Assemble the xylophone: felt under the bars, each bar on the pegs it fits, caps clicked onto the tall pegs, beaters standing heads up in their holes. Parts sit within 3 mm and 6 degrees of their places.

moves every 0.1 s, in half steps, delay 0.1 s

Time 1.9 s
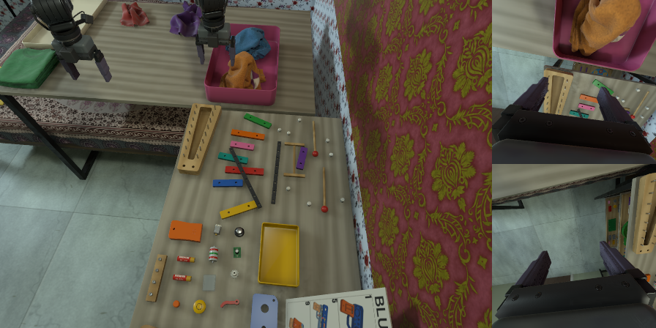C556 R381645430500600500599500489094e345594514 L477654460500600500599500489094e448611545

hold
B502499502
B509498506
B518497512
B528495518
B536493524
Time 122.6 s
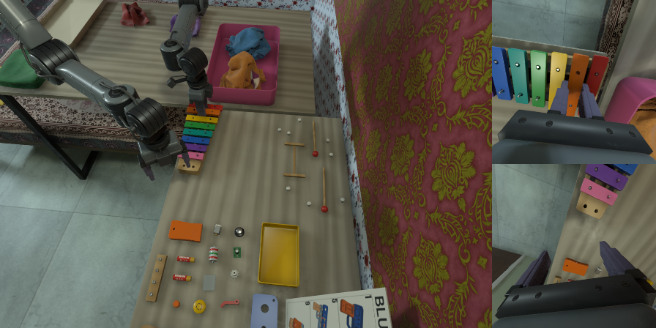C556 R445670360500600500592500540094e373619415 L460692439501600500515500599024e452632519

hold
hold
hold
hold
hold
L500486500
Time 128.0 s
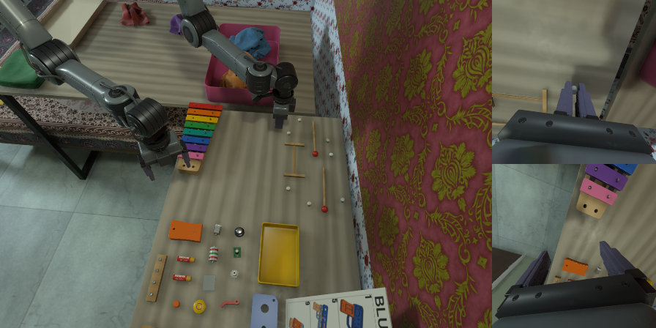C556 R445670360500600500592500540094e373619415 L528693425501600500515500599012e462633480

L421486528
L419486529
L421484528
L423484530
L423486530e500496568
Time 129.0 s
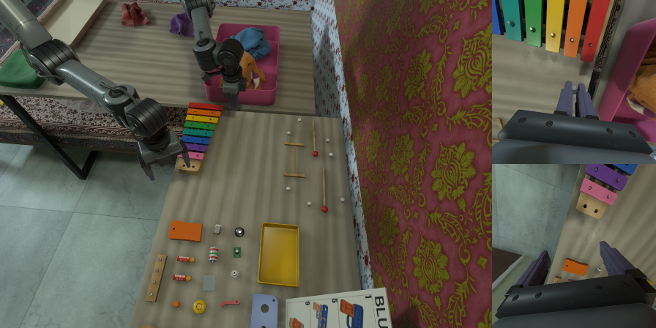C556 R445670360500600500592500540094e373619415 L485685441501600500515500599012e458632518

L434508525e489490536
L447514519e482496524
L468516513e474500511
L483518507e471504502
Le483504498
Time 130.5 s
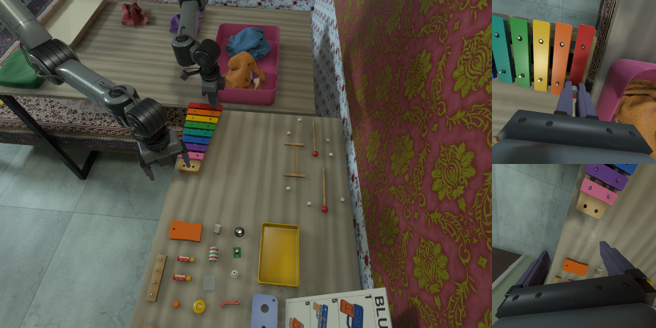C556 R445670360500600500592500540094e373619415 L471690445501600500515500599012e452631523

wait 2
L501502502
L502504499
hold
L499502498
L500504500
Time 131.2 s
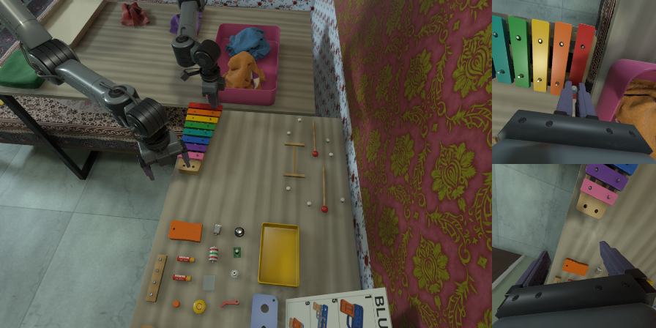C556 R445670360500600500592500540094e373619415 L471690446500600500515500599012e451631523

hold
L501504498
L502504499
hold
L502504499
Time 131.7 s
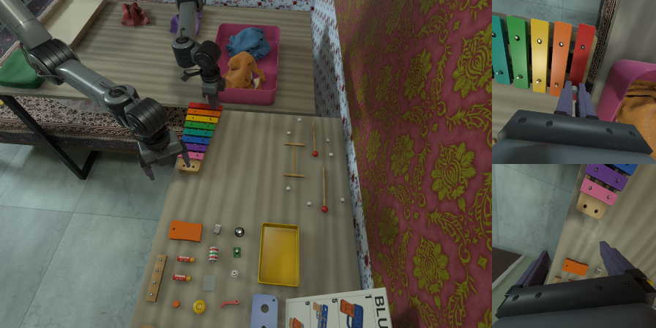C556 R445670360500600500592500540094e373619415 L471691446500600500515500599012e449631522

L502506499
hold
L502508499
L499508498
hold
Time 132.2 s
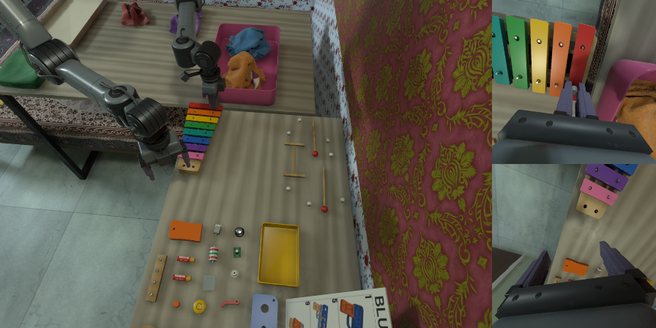C556 R445670361500600500592500540094e373619415 L471691446500600500514500599012e448631522

L499500498
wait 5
L501500498
L501498498
hold
hold
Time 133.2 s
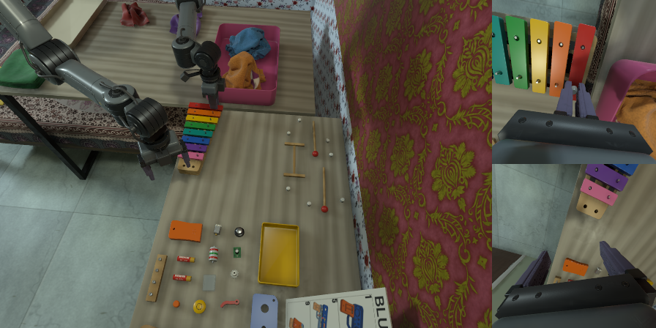C556 R445670360500600500592500540094e373619415 L471691446501600500515500599012e449631522

hold
hold
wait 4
L500498500498500501515
L500500500498500501510
hold
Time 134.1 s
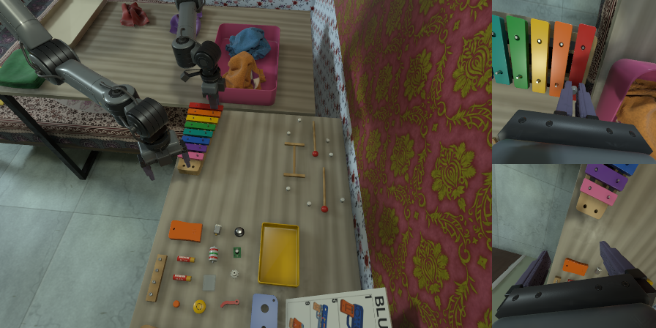C556 R445670360500600500592500540094e373619415 L471691445500600499515501599012e447631522

hold
hold
hold
hold
hold
L499486498
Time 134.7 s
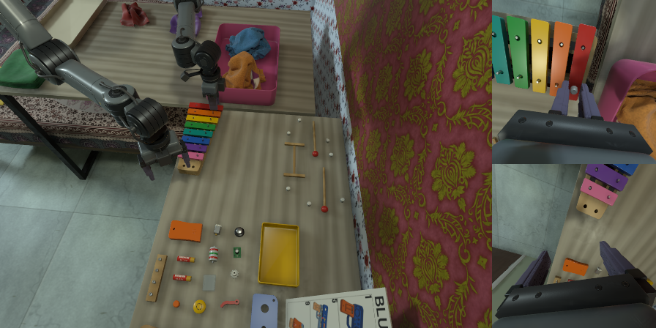C556 R445670360500600500592500540094e373619415 L471691445500600499515501599022e447631522

L501472498
L519472495
L538478487
L558488476
L574500469
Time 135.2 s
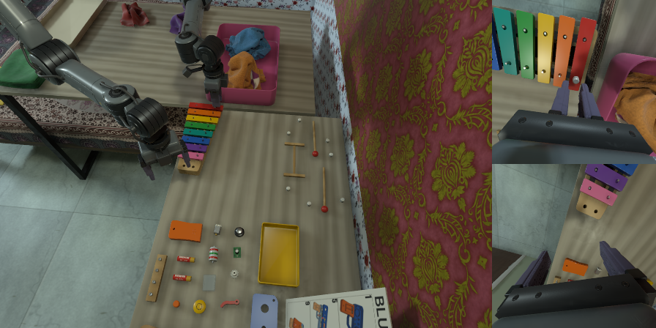C556 R445670360500600500592500540094e373619415 L477685443501600499515501599022e457631520

L580506467
L583506469
L583506469
L582506467
L582506467
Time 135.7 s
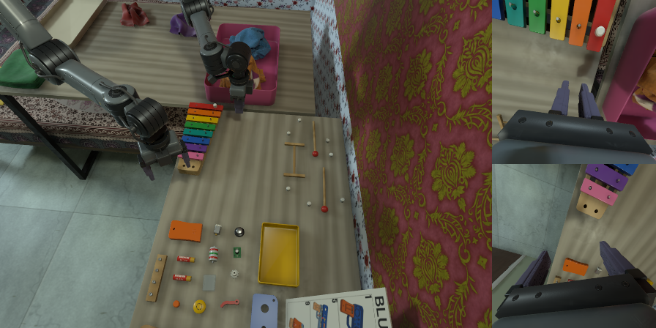C556 R445670360500600500592500540094e373619415 L499687435500600499515501599022e457635502

L583504469
L583504469
L581504469
L581504469499502498500
L581508469
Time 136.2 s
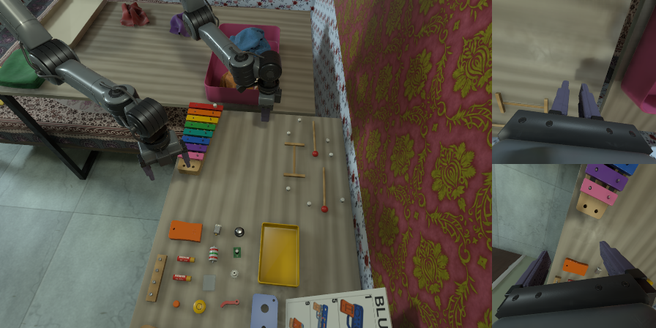C556 R445670360500600500592500540094e373619415 L522688426500600499515501599022e463633482

L575522473
L566536475
L543548484
L525552491
L510542499
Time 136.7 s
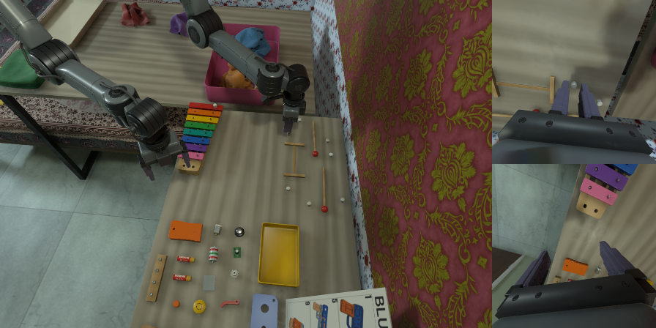C556 R445670360500600500592500540094e373619415 L539697420500600499516501599022e468627465

L502528501
L500514500
hold
L500500500
hold
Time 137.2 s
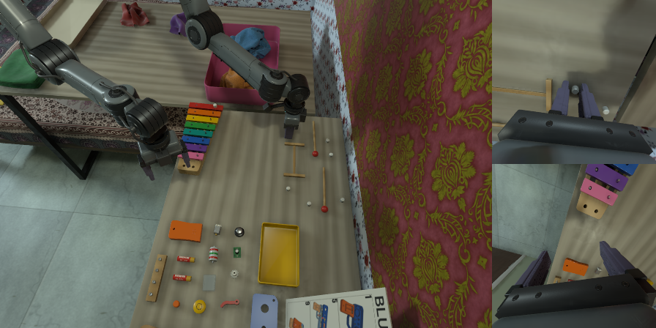C556 R445670360500600500592500540094e373619415 L540703419501600499515501599022e468626463

L501500502500500500478
L500500500
hold
hold
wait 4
L500488500
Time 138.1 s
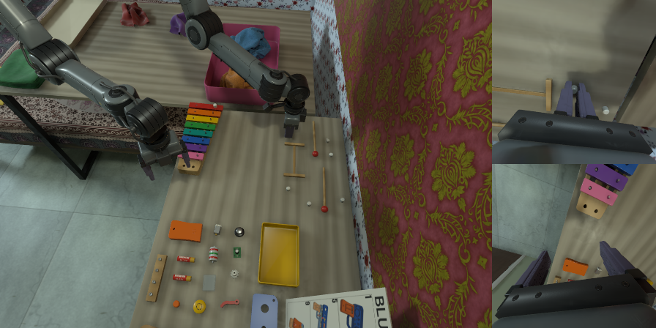C556 R445670360500600500592500540094e373619415 L540703419501600499515501599012e468626463

L498474501
L493460504
L483456505
L457466510
L432480517
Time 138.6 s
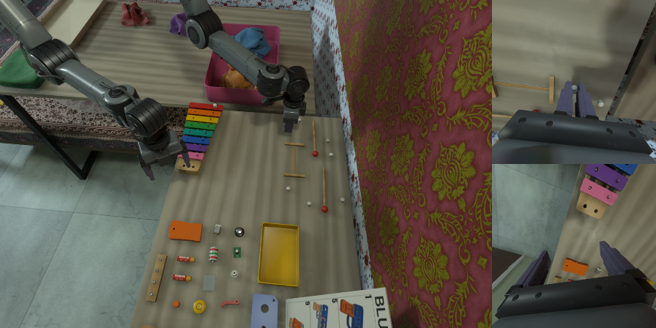C556 R445670360500600500592500540094e373619415 L537694420501600499515501599012e466630471

L419488522
L419488522
L421488522
L423488521
L421488522e499504563
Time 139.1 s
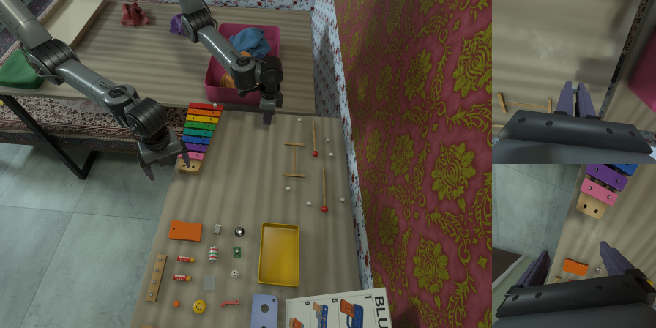C556 R445670360500600500592500540094e373619415 L515690426501600499516501599012e459635490

L421488522
L420488520
L420488520
L421490522
L421490522501500502500
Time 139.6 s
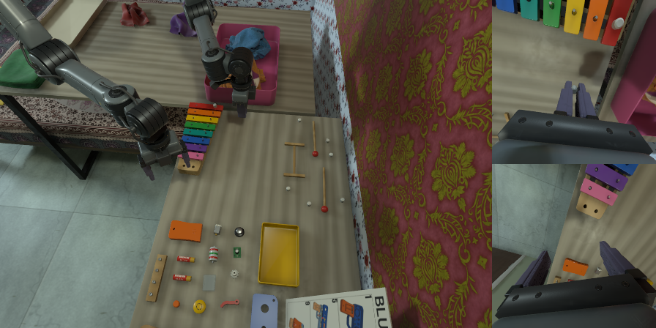C556 R445670360500600500592500540094e373619415 L493686431501600499515501599012e460634507

L420494520e492494548
L422500519
L432508517
L450512514
L467516507
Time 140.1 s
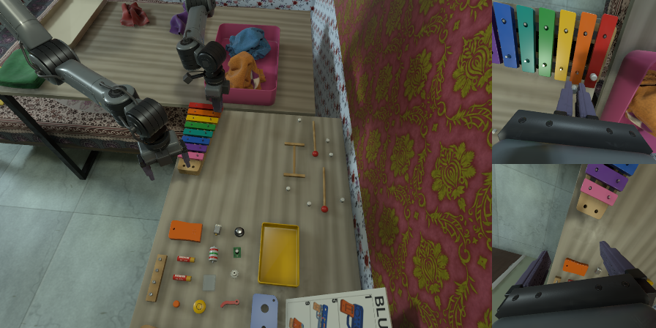C556 R445670360500600500592500540094e373619415 L473686437500600499516500599012e458632517

L482518503
L492512502
hold
hold
hold
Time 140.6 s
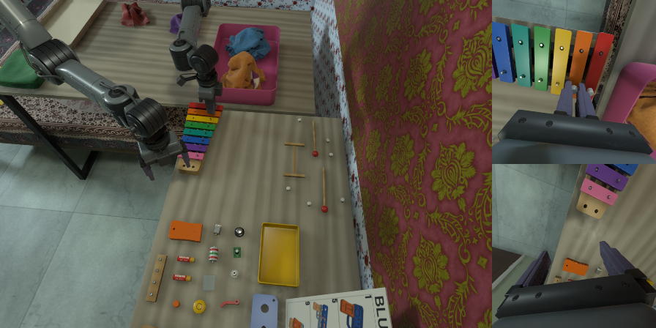C556 R445670360500600500592500540094e373619415 L469689437500600499515501599012e455632517

hold
L504502499
L506502498
L504502499
L502504499
hold
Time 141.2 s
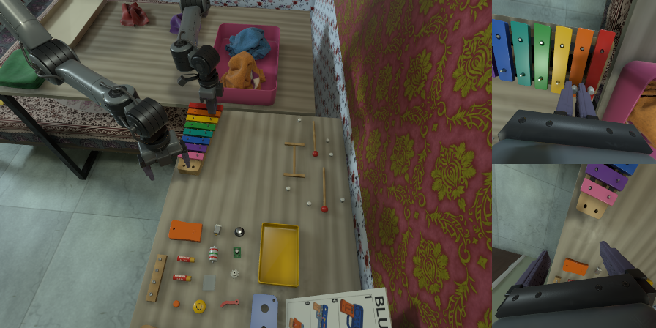C556 R445670360500600500592500540094e373619415 L470689437500600499515501599012e454633517

L498504501
L500504500
L500504500
L500506500
L500508500
hold
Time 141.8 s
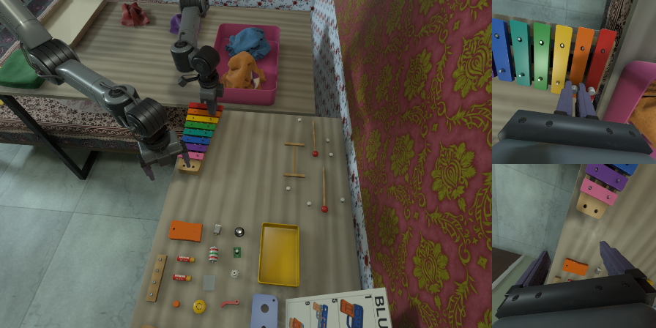C556 R445670360500600500592500540094e373619415 L470690437500600499515501599012e453633516

L500510500
hold
L498500501
hold
hold
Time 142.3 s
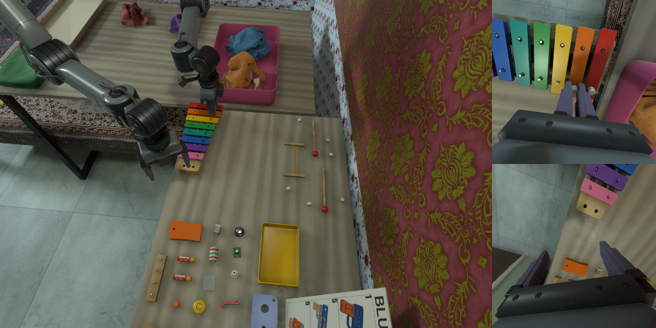C556 R445670360500600500592500540094e373619415 L470690437500600499516501599012e453633517

L500500500
hold
hold
L500500500
hold
L499500502
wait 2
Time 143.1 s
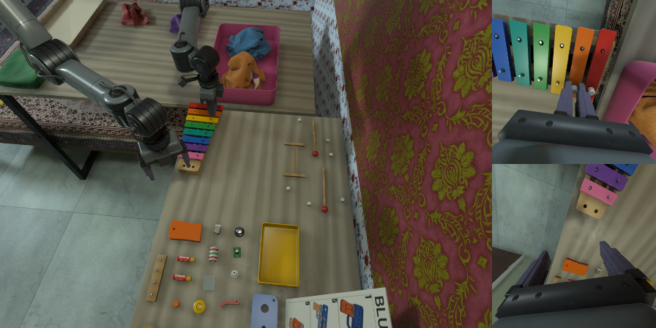C556 R445670360500600500592500540094e373619415 L470690437500600499515501599012e453633517

hold
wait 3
L500502500
L500504500
L500504500
L500504500
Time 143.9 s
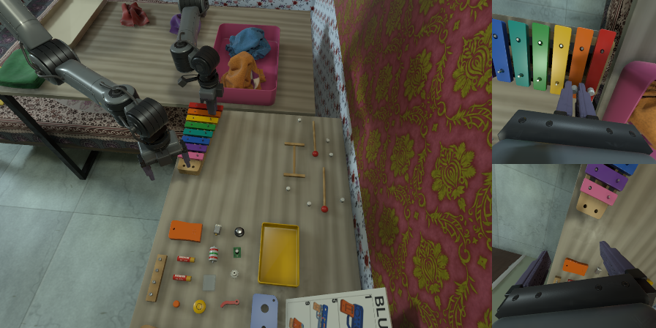C556 R445670360500600500592500540094e373619415 L470690437500600499516501599012e452633517

hold
L500504500
hold
L500504500
L502506499
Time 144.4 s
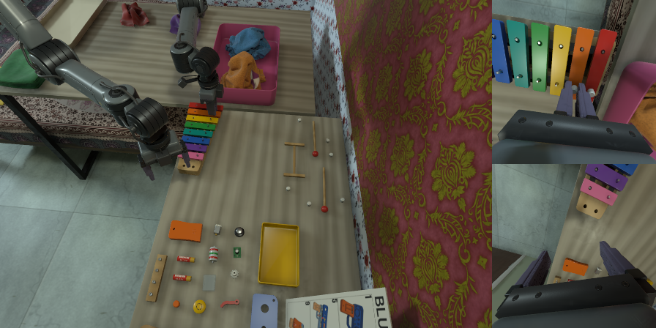C556 R445670360500600500592500540094e373619415 L470691437500600499516501599012e451633516

L502506499
L502508499
hold
L500500500
hold
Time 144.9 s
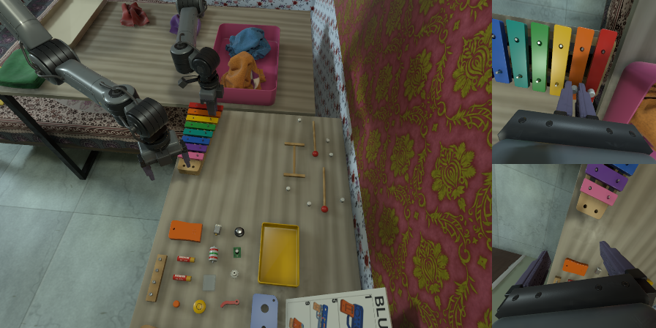C556 R445670360500600500592500540094e373619415 L470691437500600500516500599012e451633516

hold
hold
hold
hold
hold
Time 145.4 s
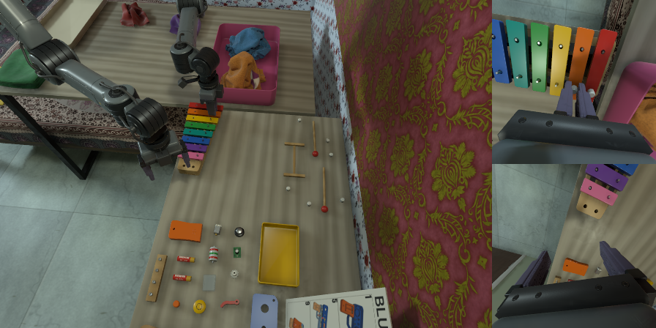C556 R445670360500600500592500540094e373619415 L470691437500600499515500599012e451633516

hold
L502498499
hold
hold
hold
